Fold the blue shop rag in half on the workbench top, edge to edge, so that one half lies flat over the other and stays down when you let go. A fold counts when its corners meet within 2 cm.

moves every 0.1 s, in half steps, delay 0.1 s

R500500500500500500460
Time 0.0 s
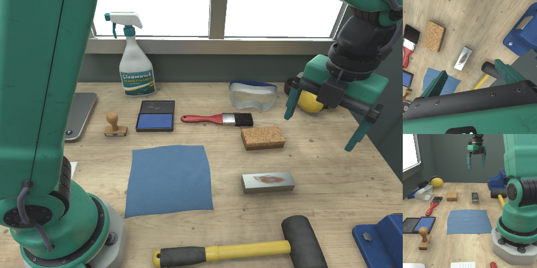C545 R557581334500600500574500432110

R490504498500504500460
R472510492500512500460
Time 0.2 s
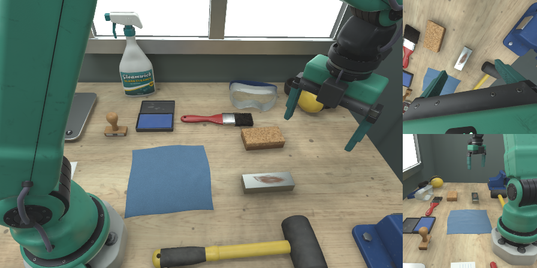C545 R557581334500600500574500432110

R449520486500522500460
R427530478500530500460
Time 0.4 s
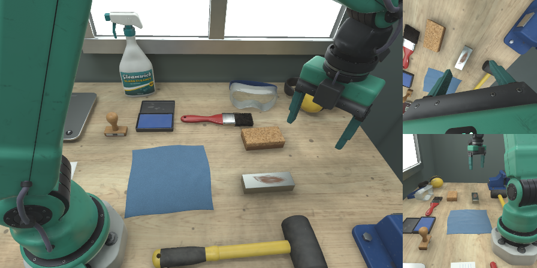C545 R555582334500600500571500430076

R409536473500538500460
R395542469500542500473
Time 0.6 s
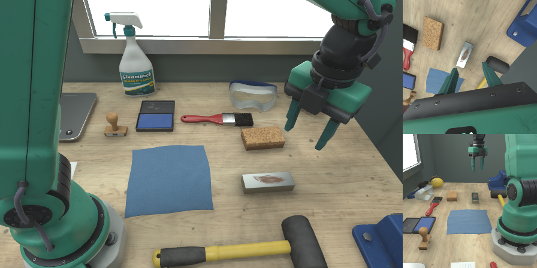C545 R552584333500600500567500426055

R386548468500546500500
R383554468500548500500
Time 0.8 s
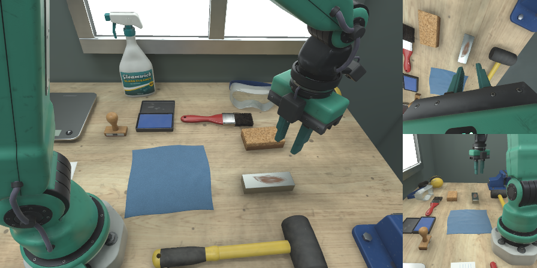C545 R542588330500600500556500417028

R382558469500548500500
R382562469498546501500
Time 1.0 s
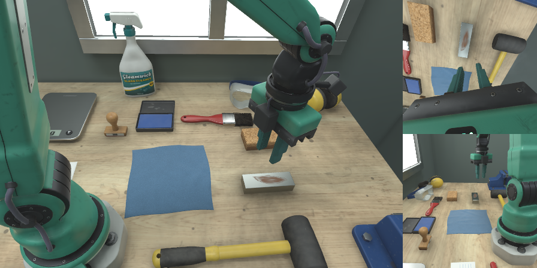C545 R533592327501600500545500411028

R388568469498544501500
R395578469498542501500
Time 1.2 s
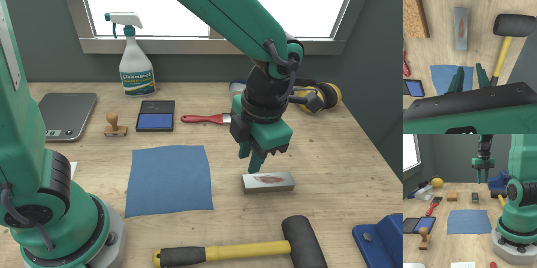C545 R524597325500600500534500406028

R410584471500538500500
R428584477500530500500
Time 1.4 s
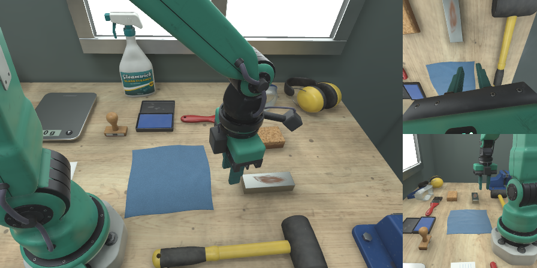C545 R516603323500600500523500403028

R450574485500520500500
R468562490
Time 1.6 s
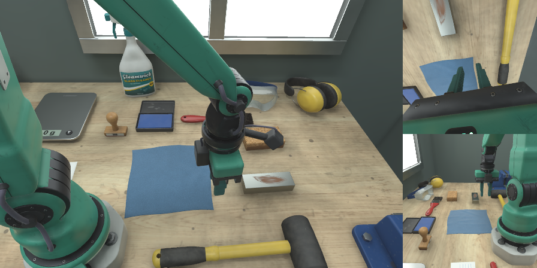C545 R510610321500600500515500401028

R483542496
R493524498500502500500
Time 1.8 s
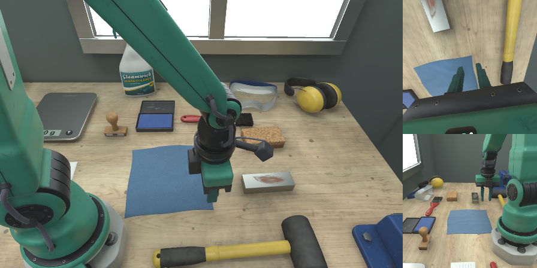C545 R508614320500600500512500401028

hold
hold
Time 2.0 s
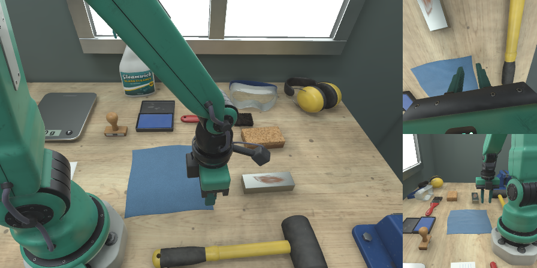C545 R507616320500600500512500401028

hold
R500504500
R500518500
